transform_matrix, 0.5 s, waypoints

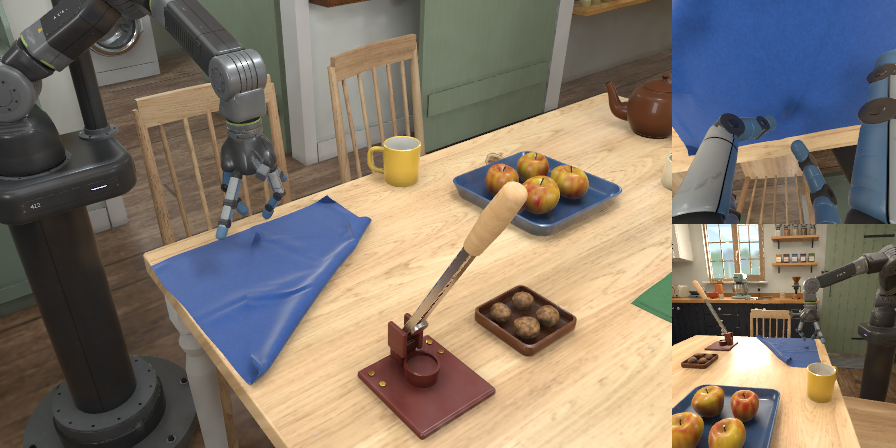R 493 295 66, 0 0 -100, -84 -55 0, 30, tips 0 -23 146, 113 0 131, 0 23 147, -113 0 131. Camera 1381 -106 603, -72 47 -51, 56 83 -4
matrix: 0.545 -0.838 0.003 0.493 -0.838 -0.545 0.001 0.295 0.001 -0.004 -1.000 0.066; gripper: 0.030; thumb: 0.000 -0.023 0.146; index: 0.113 0.000 0.131; middle: 0.000 0.023 0.147; ring: -0.113 0.000 0.131

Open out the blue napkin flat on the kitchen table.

matrix: 0.576 -0.818 0.000 0.484 -0.818 -0.576 -0.002 0.300 0.002 0.001 -1.000 0.059; index: 0.116 0.000 0.128; middle: 0.000 0.023 0.146; ring: -0.115 0.000 0.129
